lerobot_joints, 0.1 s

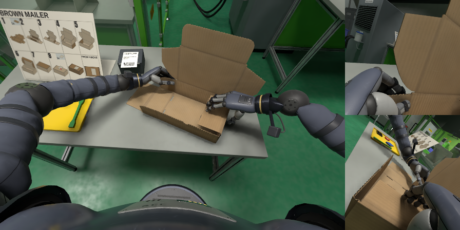R joints 24 62 -40 118 92 -44 -38, 435 -157 877, 11 29 -95, 36 88 31, 83, tips 15 0 125, 21 97 125, 4 98 125, -13 98 121, -28 97 106. L joints 66 32 -102 62 21 41 109, 603 36 864, -22 -89 -39, -87 36 -33, 0, tips 17 -46 122, 19 -59 124, 3 -52 125, -12 -47 120, -27 -53 110. Torso joints 678. Camera 117 4 1375, 53 3 -85, 6 -100 0
{"right_j1.pos": 24.0, "right_j2.pos": 61.6, "right_j3.pos": -39.8, "right_j4.pos": 118.0, "right_j5.pos": 92.0, "right_j6.pos": -43.6, "right_j7.pos": -38.0, "right_grip.pos": 86, "right_thumb_x.pos": 15.0, "right_thumb_y.pos": -0.3, "right_thumb_z.pos": 125.2, "right_index_x.pos": 21.1, "right_index_y.pos": 96.6, "right_index_z.pos": 125.4, "right_middle_x.pos": 4.4, "right_middle_y.pos": 98.4, "right_middle_z.pos": 124.8, "right_ring_x.pos": -12.8, "right_ring_y.pos": 97.8, "right_ring_z.pos": 121.3, "right_little_x.pos": -27.8, "right_little_y.pos": 96.5, "right_little_z.pos": 106.4, "left_j1.pos": 65.8, "left_j2.pos": 32.2, "left_j3.pos": -101.7, "left_j4.pos": 62.2, "left_j5.pos": 21.1, "left_j6.pos": 40.6, "left_j7.pos": 108.8, "left_grip.pos": 0, "left_thumb_x.pos": 17.4, "left_thumb_y.pos": -45.6, "left_thumb_z.pos": 122.2, "left_index_x.pos": 19.5, "left_index_y.pos": -58.6, "left_index_z.pos": 124.5, "left_middle_x.pos": 2.7, "left_middle_y.pos": -51.9, "left_middle_z.pos": 125.2, "left_ring_x.pos": -12.3, "left_ring_y.pos": -47.5, "left_ring_z.pos": 119.8, "left_little_x.pos": -27.0, "left_little_y.pos": -53.2, "left_little_z.pos": 109.6, "t1.pos": 678.5}

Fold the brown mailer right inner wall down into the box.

{"right_j1.pos": 24.1, "right_j2.pos": 61.5, "right_j3.pos": -39.9, "right_j4.pos": 117.7, "right_j5.pos": 92.0, "right_j6.pos": -43.7, "right_j7.pos": -37.9, "right_grip.pos": 89, "right_thumb_x.pos": 15.0, "right_thumb_y.pos": -3.6, "right_thumb_z.pos": 124.2, "right_index_x.pos": 21.1, "right_index_y.pos": 96.7, "right_index_z.pos": 124.5, "right_middle_x.pos": 4.4, "right_middle_y.pos": 97.0, "right_middle_z.pos": 124.9, "right_ring_x.pos": -12.9, "right_ring_y.pos": 97.7, "right_ring_z.pos": 121.3, "right_little_x.pos": -28.1, "right_little_y.pos": 98.2, "right_little_z.pos": 106.1, "left_j1.pos": 65.5, "left_j2.pos": 32.0, "left_j3.pos": -102.2, "left_j4.pos": 61.7, "left_j5.pos": 20.8, "left_j6.pos": 40.5, "left_j7.pos": 109.1, "left_grip.pos": 0, "left_thumb_x.pos": 11.7, "left_thumb_y.pos": -73.9, "left_thumb_z.pos": 105.1, "left_index_x.pos": 19.9, "left_index_y.pos": -35.2, "left_index_z.pos": 113.0, "left_middle_x.pos": 4.7, "left_middle_y.pos": -35.9, "left_middle_z.pos": 115.2, "left_ring_x.pos": -11.5, "left_ring_y.pos": -45.1, "left_ring_z.pos": 118.6, "left_little_x.pos": -27.1, "left_little_y.pos": -53.1, "left_little_z.pos": 109.6, "t1.pos": 678.0}
